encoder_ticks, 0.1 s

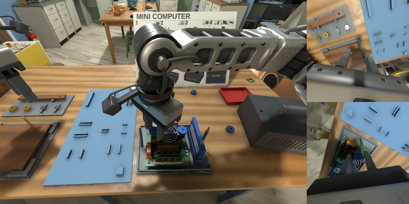R joints 93 22 -84 120 -84 95 -28, 311 -29 78, 0 0 -100, 80 60 0, 36. L joints 120 62 -107 106 -74 97 8, 409 300 147, 0 0 -100, -57 -82 0, 44. Torso joints 377. Base. Head -6 45. Camera 121 -8 368, 71 -7 -70, -10 -100 0
3102,2299,1092,3412,1089,3127,1724,36,3419,2758,833,3253,1207,3148,2135,44,377,0,0,2048,1984,2555

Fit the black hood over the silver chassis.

3102,2300,1092,3410,1089,3127,1721,0,3419,2758,833,3253,1207,3148,2135,44,377,0,0,2048,1984,2555
